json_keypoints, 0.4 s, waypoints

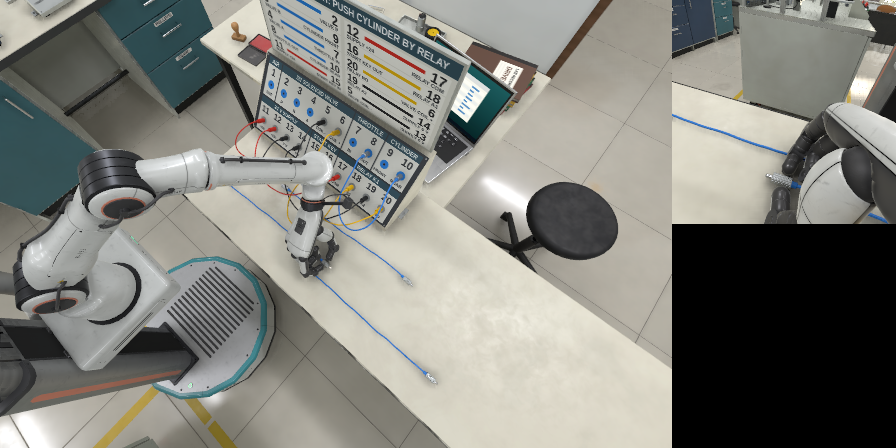R 514 -395 -2, 0 -45 -89, -100 1 0, 7, tips 25 46 155, 25 88 157, 9 61 105, -14 57 94, -31 55 85. Base. Camera 399 -587 892, 24 26 -93, 65 -76 -5
{"arm": {"points": [514.9, -340.5, 105.4, 527.9, -394.8, -1.6, 500.9, -394.5, -1.6], "thumb": [24.6, 46.1, 154.6], "index": [25.0, 87.6, 156.6], "middle": [8.5, 61.4, 105.1], "ring": [-14.3, 57.1, 93.7], "little": [-30.5, 55.2, 84.8]}, "base": [0.0, 0.0, 0.000]}

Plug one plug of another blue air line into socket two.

{"arm": {"points": [514.5, -340.4, 105.0, 524.5, -394.5, -2.1, 504.5, -394.6, -2.1], "thumb": [24.7, 51.1, 154.6], "index": [26.0, 82.6, 156.6], "middle": [8.3, 61.7, 105.7], "ring": [-14.3, 57.4, 93.5], "little": [-30.5, 55.4, 84.2]}, "base": [0.1, 0.2, 0.000]}
